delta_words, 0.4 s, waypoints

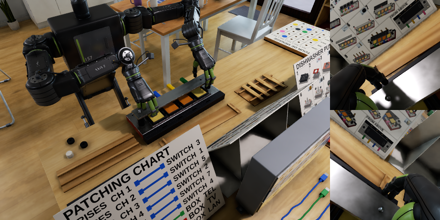R -101 661 667, 0 100 1, 59 1 -81, 69, tips 15 5 124, 24 88 125, 6 88 125, -10 41 61, -22 40 56. L 136 661 842, -1 100 0, -59 -1 81, 69, tips 15 -5 125, 23 -89 125, 6 -89 125, -10 -41 63, -22 -40 57. Base. Camera 767, -3 71 70, 100 5 0

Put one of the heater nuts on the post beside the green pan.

R left 12 up 28 near 6 close 1t500501500i500500500m500500500r500500503l500500502 L left 8 up 26 near 4 cw 1 close 5t500495500i500503500m500503500r500501502l501501503 B500500500
